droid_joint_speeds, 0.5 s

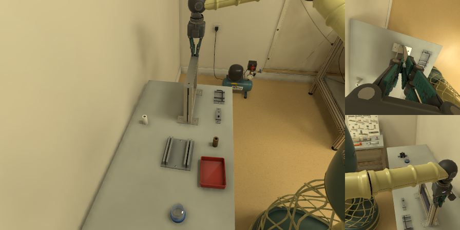R joints 125 54 51 87 110 82 -76, 802 -463 258, 0 0 -100, -99 -17 0, 8. Torso joints 629. Base. Camera 530 511 799, 28 -65 -71, -93 -36 -3

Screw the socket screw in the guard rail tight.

[0.11, -0.01, -0.15, 0.08, 0.05, -0.07, 1.92, 1.00, 0.004, 0.000, 0.000, 0.000]
